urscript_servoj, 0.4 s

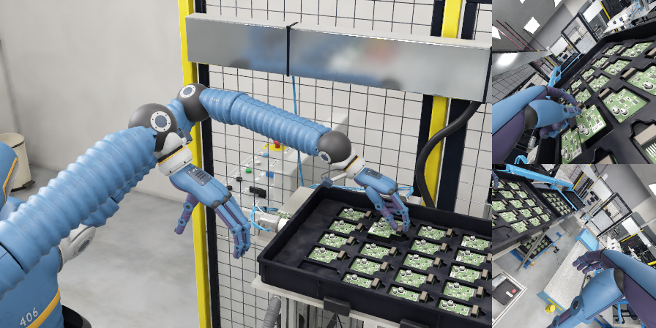R joints 131 23 -83 91 -88 98 -112, 633 24 253, 0 0 -100, 100 0 0, 116, tips 15 -27 139, 23 111 142, 6 111 142, -11 111 137. L joints -28 129 29 87 103 -36 28, 838 532 54, 26 -3 -97, -97 -3 -26, 0, tips 24 -71 137, 25 -93 145, 7 -34 81, -9 -31 70. Torso joints 374. Camera 1153 -809 885, -42 79 -44, 89 46 -2
servoj([2.2871, 0.4068, -1.4520, 1.5798, -1.5338, 1.7038, -1.9623]) # right
rq_move(0) # right
set_thumb([0.015, -0.027, 0.139]) # right
set_index([0.023, 0.111, 0.142]) # right
set_middle([0.006, 0.111, 0.142]) # right
set_ring([-0.011, 0.111, 0.137]) # right
servoj([-0.4806, 2.2462, 0.5061, 1.5202, 1.8022, -0.6354, 0.4881]) # left
rq_move(255) # left
set_thumb([0.024, -0.071, 0.137]) # left
set_index([0.025, -0.093, 0.145]) # left
set_middle([0.007, -0.034, 0.081]) # left
set_ring([-0.009, -0.031, 0.070]) # left
set_torso([0.374])

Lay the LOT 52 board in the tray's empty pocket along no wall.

servoj([-0.4820, 2.2522, 0.4843, 1.5344, 1.7721, -0.6164, 0.5357]) # left
set_thumb([0.024, -0.073, 0.136]) # left
set_index([0.025, -0.090, 0.145]) # left
set_middle([0.007, -0.035, 0.081]) # left
